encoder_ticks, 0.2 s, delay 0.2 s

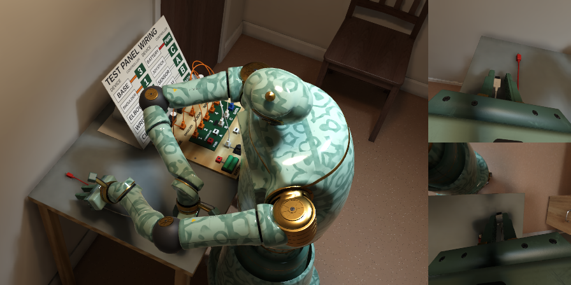R joints 92 6 -106 114 91 -76 154, 320 75 52, -5 25 -97, 35 91 21, 15. L joints 86 -3 -114 64 26 -40 -83, 645 -128 32, 69 -45 -57, -56 -83 -3, 23. Torso joints 229. Base. Camera 478 859 1433, -16 -63 -76, -99 14 9
3094,2120,837,3348,3086,1185,3797,15,3029,2013,756,2775,2344,1596,1104,23,229,0,0,2048

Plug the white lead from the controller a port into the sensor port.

3094,2120,837,3348,3085,1185,3797,0,3007,2017,769,2789,2324,1549,1137,23,229,0,0,2048
